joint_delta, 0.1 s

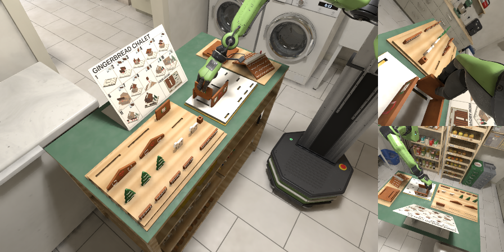R joints -54 118 81 -3 106, 521 -571 114, 7 -27 -96, 100 5 5, 2, tips 15 37 124, 24 53 126, 5 54 125, -10 43 55. Torso joints 741. Base. Camera 1173 -122 836, -48 -40 -78, -63 78 -1

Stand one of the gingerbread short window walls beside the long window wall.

R502500500501500498t503523491i497487495m500492496r500500500 T494 B500500500
